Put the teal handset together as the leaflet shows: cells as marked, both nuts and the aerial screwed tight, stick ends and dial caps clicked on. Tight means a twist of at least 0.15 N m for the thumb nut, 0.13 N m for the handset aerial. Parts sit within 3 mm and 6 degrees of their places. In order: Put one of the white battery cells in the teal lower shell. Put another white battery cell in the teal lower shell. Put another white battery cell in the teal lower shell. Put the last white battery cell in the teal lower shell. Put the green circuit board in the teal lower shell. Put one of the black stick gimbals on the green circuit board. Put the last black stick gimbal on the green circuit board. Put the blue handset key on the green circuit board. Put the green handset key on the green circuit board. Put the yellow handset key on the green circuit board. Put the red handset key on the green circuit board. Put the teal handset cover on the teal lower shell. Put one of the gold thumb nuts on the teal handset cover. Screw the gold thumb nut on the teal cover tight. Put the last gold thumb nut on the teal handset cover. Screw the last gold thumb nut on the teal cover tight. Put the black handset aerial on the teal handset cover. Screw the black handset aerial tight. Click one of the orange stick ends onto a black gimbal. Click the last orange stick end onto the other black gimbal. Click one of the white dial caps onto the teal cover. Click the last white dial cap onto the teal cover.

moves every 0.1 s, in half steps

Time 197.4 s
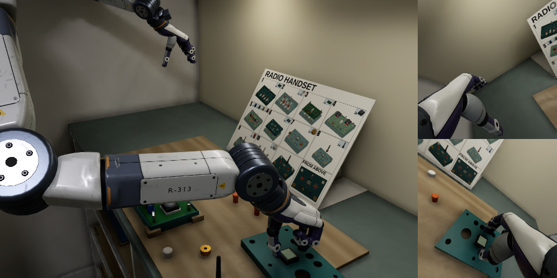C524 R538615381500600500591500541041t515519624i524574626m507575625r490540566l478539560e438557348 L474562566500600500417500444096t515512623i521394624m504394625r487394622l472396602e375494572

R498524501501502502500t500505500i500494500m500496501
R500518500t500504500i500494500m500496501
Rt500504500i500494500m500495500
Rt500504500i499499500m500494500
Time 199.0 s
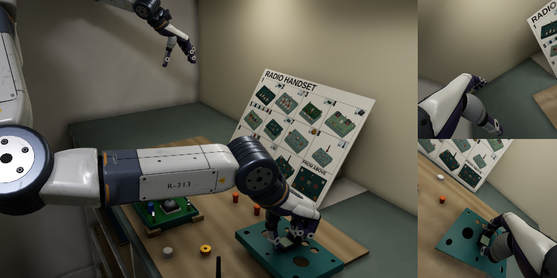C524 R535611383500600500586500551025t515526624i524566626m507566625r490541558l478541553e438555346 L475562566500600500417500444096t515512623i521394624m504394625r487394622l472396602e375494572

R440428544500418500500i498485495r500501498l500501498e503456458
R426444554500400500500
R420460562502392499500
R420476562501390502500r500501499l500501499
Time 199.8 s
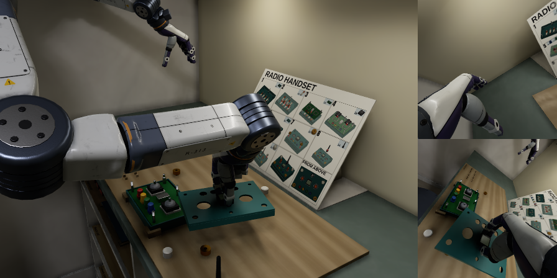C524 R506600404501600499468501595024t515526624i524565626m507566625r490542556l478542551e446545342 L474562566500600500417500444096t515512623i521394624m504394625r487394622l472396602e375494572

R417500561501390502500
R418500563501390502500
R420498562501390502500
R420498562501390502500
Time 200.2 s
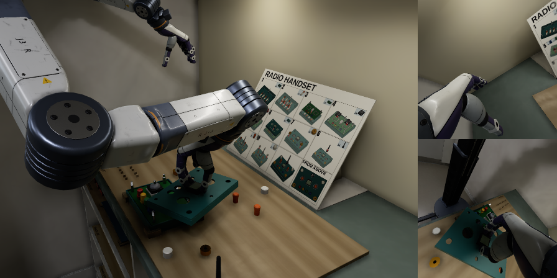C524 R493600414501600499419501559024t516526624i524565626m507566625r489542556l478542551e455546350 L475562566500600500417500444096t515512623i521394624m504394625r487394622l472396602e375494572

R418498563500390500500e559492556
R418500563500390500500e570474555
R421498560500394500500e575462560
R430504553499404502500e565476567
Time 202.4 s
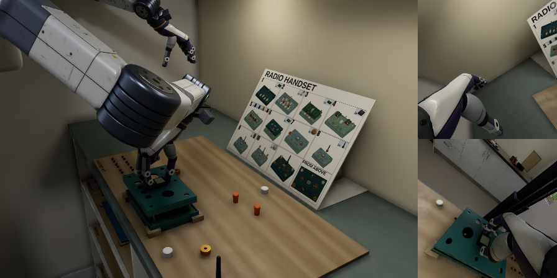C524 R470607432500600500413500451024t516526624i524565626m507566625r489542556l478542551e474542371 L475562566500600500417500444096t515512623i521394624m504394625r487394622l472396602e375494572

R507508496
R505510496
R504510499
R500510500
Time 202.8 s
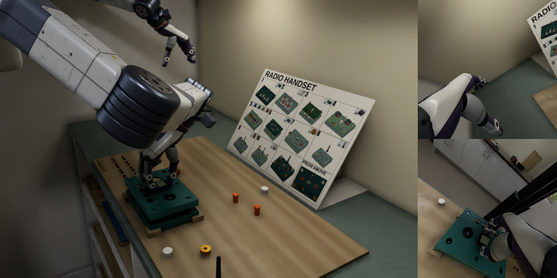C524 R471609431500600500413500451024t516526624i524565626m507566625r489542556l478542551e474542371 L474562566500600500417500444096t515512623i521394624m504394625r487394622l472396602e375494572

R500510500
R500510500
R500510500
R500510500
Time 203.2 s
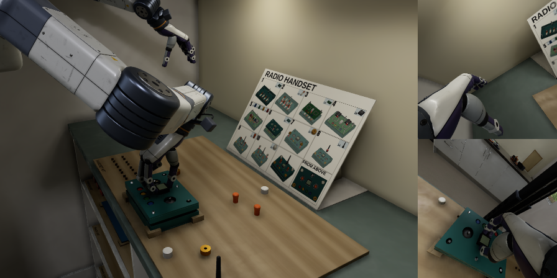C524 R471611431500600500413500451024t516526624i524565626m507566625r489542556l478542551e474543372 L474562566500600500417500444096t515512623i521394624m504394625r487394622l472396602e375494572

R500510500
R500510500
R500510500
R500508500
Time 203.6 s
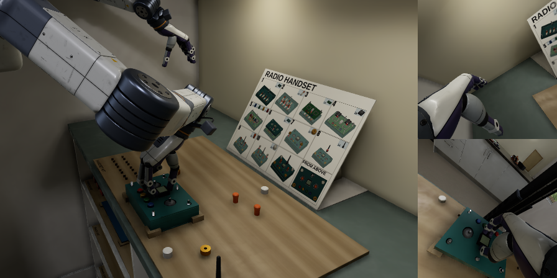C524 R471613431500600500413500451024t516526624i524565626m507566625r489542556l478542551e473544372 L474562566500600500417500444096t515512623i521394624m504394625r487394622l472396602e375494572

hold
R500500500
hold
hold
hold
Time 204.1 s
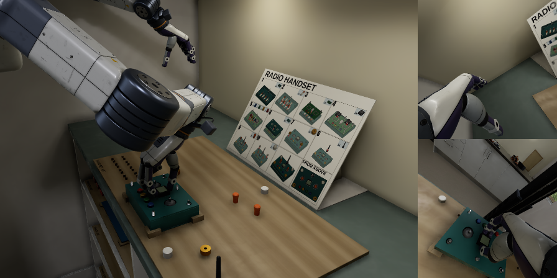C524 R471613431500600500413500451024t516526624i524565626m507566625r489542556l478542551e473544372 L474562566500600500417500444096t515512623i521394624m504394625r487394622l472396602e375494572

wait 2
R500502500t501517495i499490497m499493498
Rt500504499i500498499m500498499
Rt500498500i500502500m500501500
R500498500t500497500i500504500m500504500
R501486502t500496500i500504500m500505500
R503470510
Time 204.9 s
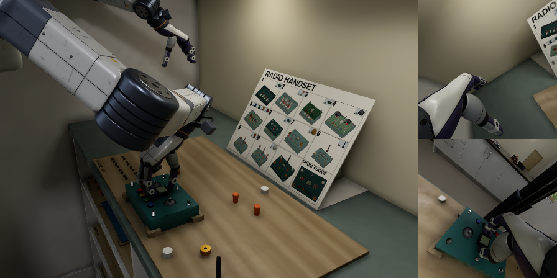C524 R471612431500600500413500451032t515523624i524569626m507570625r489542556l478542551e473543372 L474562566500600500417500444096t515512623i521394624m504394625r487394622l472396602e375494572

R506460538500498500500t500499500i500503500m500501500r500499502l500499501e519490530
R510462572500496500500r500499504l500499502e533486564
R513476613500492500500i500501500l501498505e541486607
R518492636500492500500r500499506l501499503e532496636
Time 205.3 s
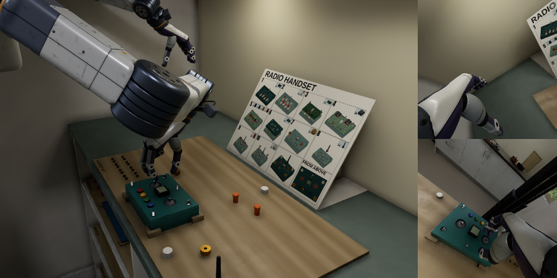C524 R472606439500600500414500450035t515522624i524572626m507571625r490541558l478541552e478541382 L474562565500600500417500444096t515512623i521394624m504394625r487394622l472396602e375494572

R520512646500490500500m500501500l501498505
R520528638500492500500r500500503
R513548606502492499500r500500502
R509558576r500500502l500500502
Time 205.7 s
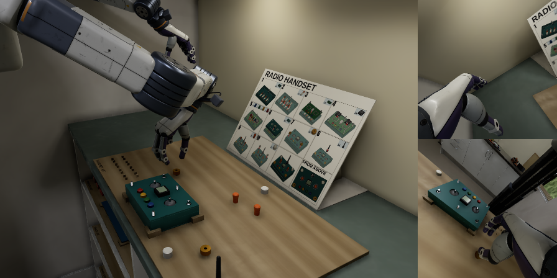C524 R476609466500600499417499445035t515522624i524572626m507572625r490541564l478539558e479543410 L475563566500600500417500444096t515512623i521394624m504394625r487394622l472396602e375494572

R504554536
R502538516r500500502
R501524502
Rl501500500
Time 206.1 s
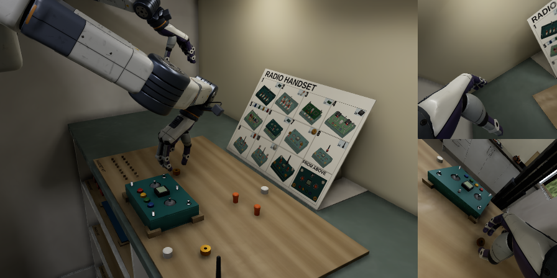C524 R477618473500600500417500443035t515522624i524572626m507572625r490541566l478539559e475546418 L475562566500600500417500444096t515512623i521394624m504394625r487394622l472396602e375494572

hold
R500500500
hold
hold
R501510502t500503500i500498500m499499500
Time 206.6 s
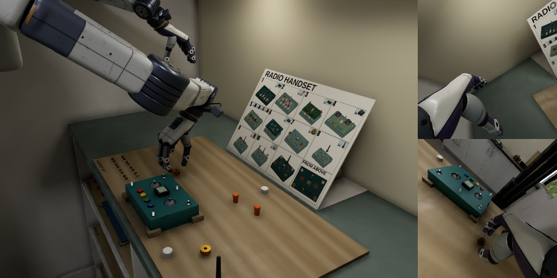C524 R476619473500600500418500443035t515522624i524572626m507572625r490541566l479539559e475546417 L474562566500600500417500444096t515512623i521394624m504394625r487394622l472396602e375494572

R502520501498498501500t500511498i499494499m499495499r500500498l500500499
R501524502t500504500i500497500m500498500r500500499l501500500
R501518502t501512497i499493498m500494498r500500498l500500498
R500510500t499496501i500502500m500501501r500500501l500500501
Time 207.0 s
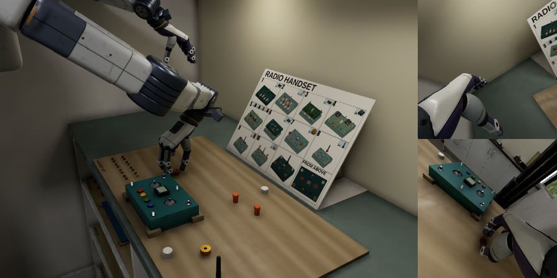C524 R477622474500600499418499443025t516528623i524568625m506569625r490541565l479539559e474547420 L474562566500600500417500444096t515512623i521394624m504394625r487394622l472396602e375494572

hold
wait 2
Rt500499500
hold
hold
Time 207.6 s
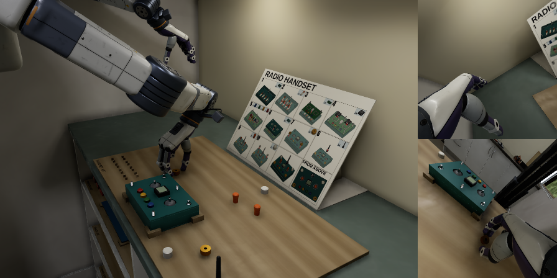C524 R477623474500600499418500443030t515525624i523569625m506569625r490541566l479539560e474547420 L474562566500600500417500444096t515512623i521394624m504394625r487394622l472396602e375494572

Rt500504500i500496500m500495500
R501500502502502499500
Rt500504500i500496500m500494499
Rt500504500i500496500m500494499
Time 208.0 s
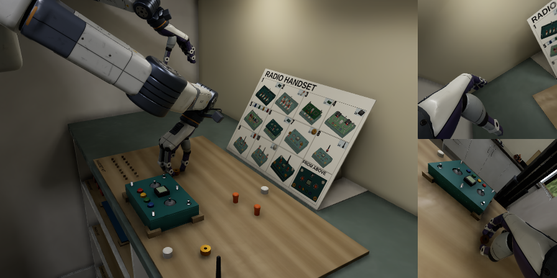C524 R477623474500600500418500443021t515529624i523565625m506564625r490541566l479539560e474547419 L474562566500600500417500444096t515512623i521394624m504394625r487394622l472396602e375494572

Ri500496500m500495500
Rt500503500i500496500m500496500
Rt500499500i500498500m500501500
Rt500503499m500499499r500500499l500500499
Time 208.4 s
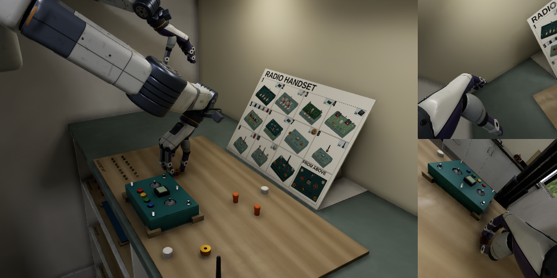C524 R477623474500600500418500443017t515530624i524563625m506560625r490541566l479539560e474547419 L474562566500600500417500444096t515512623i521394624m504394625r487394622l472396602e375494572

Rt501508498i499497499m500497499r500500497l500500498
Rl501500497
Rm500496499r500500497
R499490498i500496499r500500497l501501497
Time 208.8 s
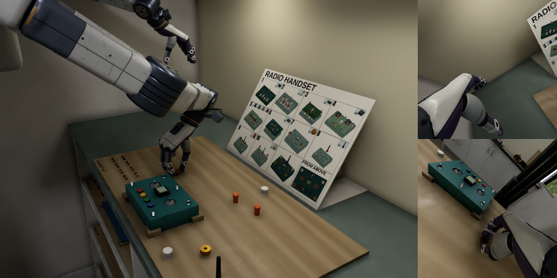C524 R477623474500600500418500443015t515531624i523562625m506560625r490540563l479539557e474547419 L474562566500600500417500444096t515512623i521394624m504394625r487394622l472396602e375494572

R498474499500498500500
R487448485500484500500t501508498r500500497l501501498
R471422463500464500500i499496499r500501497l500500498e539458454
R450416435500440500500m500496499l500500498e556428447
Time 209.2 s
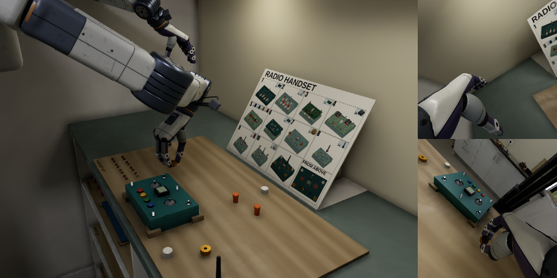C524 R474614471500600501424501435014t515532624i524562625m506560625r490541560l479540554e477544415 L475562566500600500417500444096t515512623i521394624m504394625r487394622l472396602e375494572

R432430413500422500500t501509497i499495498m500495498r500501497l500500498e560408454
R422458401499410502500t501511497i499494498l500501498e546420464
R419480398497408503500r500501498e532434481
R428496406496416501500e518458489
